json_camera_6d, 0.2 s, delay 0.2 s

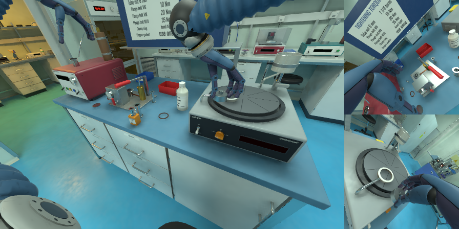R 149 -76 444, 7 81 58, 100 -4 -5, 40, tips 10 37 144, 26 92 144, 6 93 143, -11 112 137. L -432 -346 568, 7 81 58, -47 54 -69, 116, tips 15 27 139, 23 -111 142, 6 -111 142, -11 -111 137. Camera 436, -7 -81 -58
{"right": {"position": [0.149, -0.076, 0.444], "rotation": [0.017, -0.582, 0.813, 0.998, -0.043, -0.052], "gripper": 0.040, "thumb": [0.010, 0.037, 0.144], "index": [0.026, 0.092, 0.144], "middle": [0.006, 0.093, 0.143], "ring": [-0.011, 0.112, 0.137]}, "left": {"position": [-0.432, -0.346, 0.568], "rotation": [0.877, 0.228, -0.423, -0.475, 0.541, -0.694], "gripper": 0.116, "thumb": [0.015, 0.027, 0.139], "index": [0.023, -0.111, 0.142], "middle": [0.006, -0.111, 0.142], "ring": [-0.011, -0.111, 0.137]}}

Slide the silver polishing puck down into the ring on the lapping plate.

{"right": {"position": [0.211, -0.115, 0.489], "rotation": [-0.177, -0.566, 0.805, 0.982, -0.159, 0.103], "gripper": 0.025, "thumb": [0.016, 0.072, 0.136], "index": [0.024, 0.075, 0.142], "middle": [0.007, 0.074, 0.140], "ring": [-0.011, 0.111, 0.137]}, "left": {"position": [-0.432, -0.346, 0.568], "rotation": [0.877, 0.228, -0.423, -0.475, 0.540, -0.695], "gripper": 0.116, "thumb": [0.015, 0.027, 0.139], "index": [0.023, -0.111, 0.142], "middle": [0.006, -0.111, 0.142], "ring": [-0.011, -0.111, 0.137]}}
